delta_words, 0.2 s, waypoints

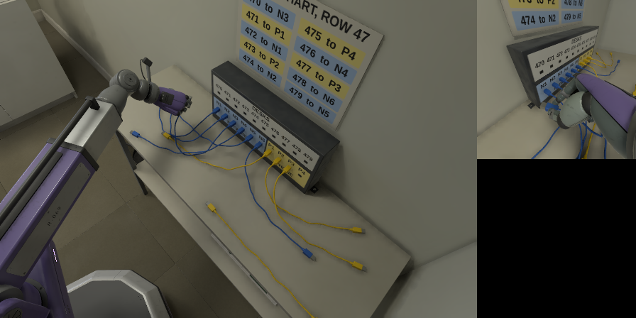R -146 734 742, 24 77 59, 92 1 -39, 0, tips 16 39 121, 16 60 122, 7 33 70, -8 29 64, -17 31 56. Base. Camera 873, 4 82 56, 100 -5 0

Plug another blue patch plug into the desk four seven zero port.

R right 38 up 19 near 6 cw 13 open 1t502518492i503482494m500500500r500500499l501500501
